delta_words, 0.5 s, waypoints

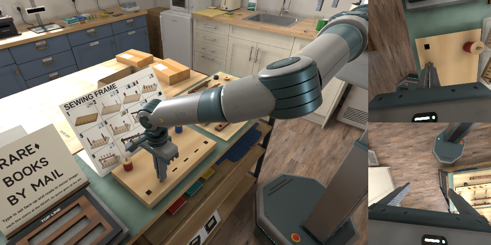R 732 248 1273, 0 100 0, -85 0 -53, 128. L -87 615 491, 0 100 0, -75 0 66, 4. Base. Camera 679, -1 62 79, 100 2 0

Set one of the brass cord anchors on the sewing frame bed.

R right 1 tipaway 0 L right 2 down 12 tipaway 0 close 4 B500500500
